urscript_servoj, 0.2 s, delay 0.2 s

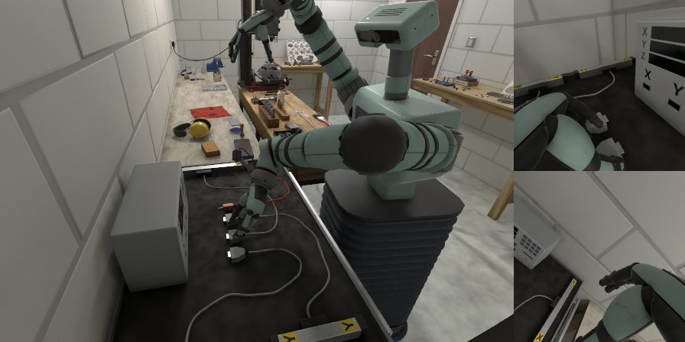R joints 147 45 -87 79 -110 109 -150, 467 -9 365, 0 0 -100, 100 0 0, 81, tips 13 -10 103, 18 89 104, 3 89 105. L joints 110 62 -107 117 105 -122 -130, 529 275 39, 60 8 -80, 13 -99 0, 28, tips 13 -11 105, 13 -67 105, 5 -37 63. Torso joints 231. Base. Camera 519 741 468, -8 -86 -51, -100 8 1
servoj([2.5594, 0.7869, -1.5204, 1.3873, -1.9199, 1.9007, -2.6125]) # right
rq_move(0) # right
set_thumb([0.013, -0.010, 0.103]) # right
set_index([0.018, 0.089, 0.104]) # right
set_middle([0.003, 0.089, 0.105]) # right
servoj([1.9211, 1.0806, -1.8679, 2.0356, 1.8297, -2.1228, -2.2758]) # left
rq_move(166) # left
set_thumb([0.013, -0.011, 0.105]) # left
set_index([0.013, -0.067, 0.105]) # left
set_middle([0.005, -0.037, 0.063]) # left
set_torso([0.231])
set_base([0.000, 0.000, 0.0000])

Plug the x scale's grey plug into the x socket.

servoj([1.9075, 1.0736, -1.8684, 2.0283, 1.8157, -2.1166, -2.2746]) # left
rq_move(174) # left
set_thumb([0.013, -0.013, 0.105]) # left
set_index([0.013, -0.066, 0.105]) # left
set_middle([0.004, -0.037, 0.062]) # left
